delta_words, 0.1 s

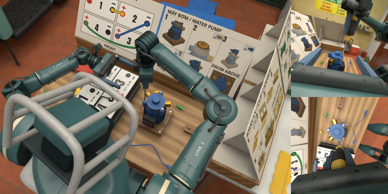R 29 849 590, 1 100 0, -1 0 -100, 29. L -54 919 667, 88 0 -47, -47 0 -88, 110. Base. Camera 1163, 3 85 52, 100 -3 0

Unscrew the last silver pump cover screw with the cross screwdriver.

R right 2 down 5 ccw 15 close 29 L right 0 tipaway 0 B500500500
